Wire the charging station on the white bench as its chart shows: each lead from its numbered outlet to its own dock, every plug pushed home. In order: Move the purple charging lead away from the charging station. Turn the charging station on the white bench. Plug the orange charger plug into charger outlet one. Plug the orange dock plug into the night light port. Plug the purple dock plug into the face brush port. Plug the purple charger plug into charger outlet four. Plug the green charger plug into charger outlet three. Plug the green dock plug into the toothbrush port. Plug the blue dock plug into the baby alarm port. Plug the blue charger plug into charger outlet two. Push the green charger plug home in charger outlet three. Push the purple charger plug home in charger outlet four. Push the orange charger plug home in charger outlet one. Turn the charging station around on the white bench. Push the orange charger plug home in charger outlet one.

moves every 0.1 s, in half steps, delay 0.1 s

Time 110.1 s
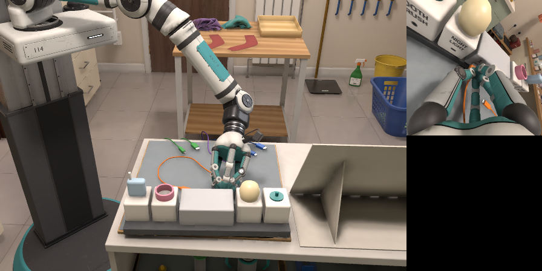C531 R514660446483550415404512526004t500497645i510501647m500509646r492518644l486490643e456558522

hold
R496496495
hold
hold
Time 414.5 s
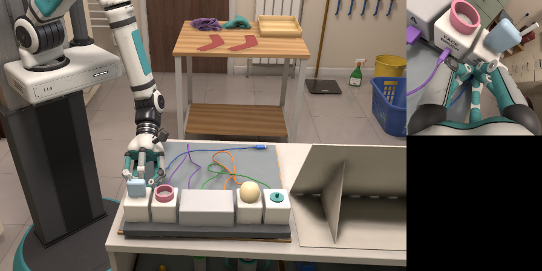C531 R460662444498557418405526520007t500488641i507496639m504507639r495514642l489491641e428532515

R496500491
hold
hold
hold
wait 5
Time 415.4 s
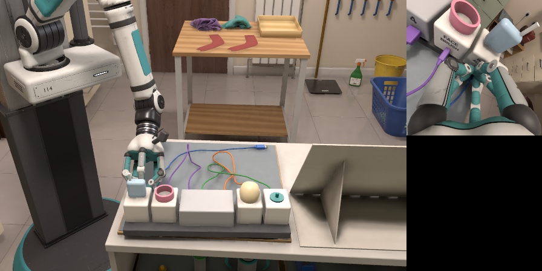C531 R460662444498557418405525520007t500488641i507496639m504507639r495514642l488491641e428532515

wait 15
R494500490t500511493i486507489m491487489r510478484l519512485
R495500488i485507488m491487488r511478483l520513484
hold
R497500486t500511492
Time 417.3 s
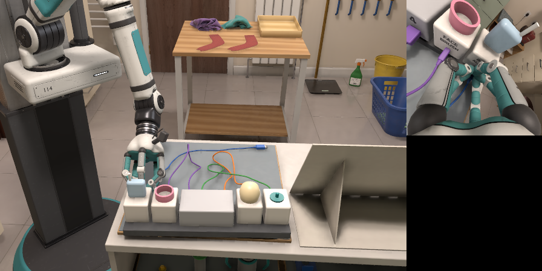C531 R460662444498557418405525520006t500488641i507496639m504506639r496514642l489491641e428532515

hold
Rm491487488
Rt500511493r510478483
R496500491
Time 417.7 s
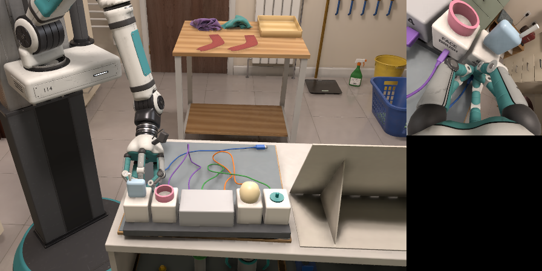C531 R460662443498557418405526520006t500488640i507496639m504506638r496514642l489491641e428532515

hold
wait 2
R496498495495500501500t500509494i488506491m493490492r508480486l517512487
R497496498490500501500t500504498i494503496m497495497r504486492l510509493
R498496499488500500500t500501500i499502499m500499500r501490495l506507496
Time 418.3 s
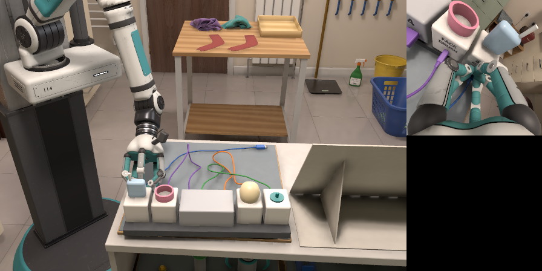C531 R460661443498556417405525519006t500488641i507496639m504506638r496514642l489491641e428532515

R497496501488500500500t500498501i502501501m502502502r499493497l502506498
R496496500491500499500t500497502i504500502m503503503r498494499l500505500
Rt500496501i505500502m503504503r497495499l499504500
Rt500496502i505500503m503504503r497497500l498504501
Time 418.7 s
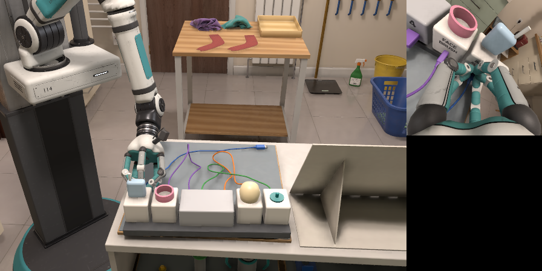C531 R460661443498550413405527517011t500486642i510496641m506508640r494515643l487491642e431534515

R498500499i504500502m503504502r497498500l498504500
Rt500497501i504499502l498503501
R497500501t500496501i505498502m503504502r496500501l496502501
R496498502t500492502i509497503m505508503r493504502l491501503
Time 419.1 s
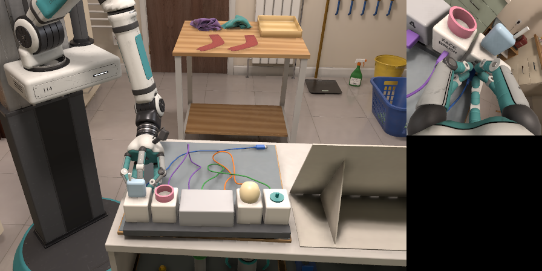C531 R460661443498549413405527517018t500482644i515495643m509513643r493516644l485491643e431534515

R497494505t500490502i512496503m507510503r491508503l488499503
R497490505i512496503m506509502r491508502l489500502
R498486508i512496503l492499501
R498484511t500498500i511496502l497500500
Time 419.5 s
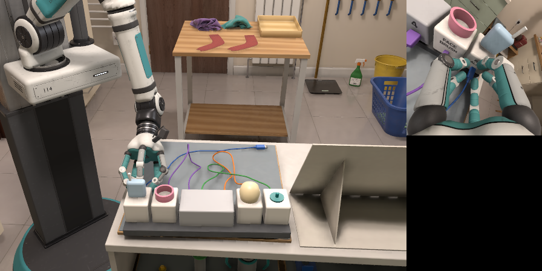C531 R460660444498549413405527517038t500472646i522493645m515521646r485522646l475491646e430533516

R498482515i510497502m501501500r499501500
R497480521i504499501
R499468530i498501500
R499458532
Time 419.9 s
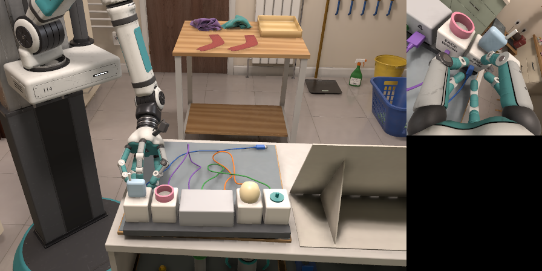C531 R460656448498549413405527517044t500470646i533489647m517524646r482524646l471491646e429530519

R498468522i496501499
hold
hold
hold
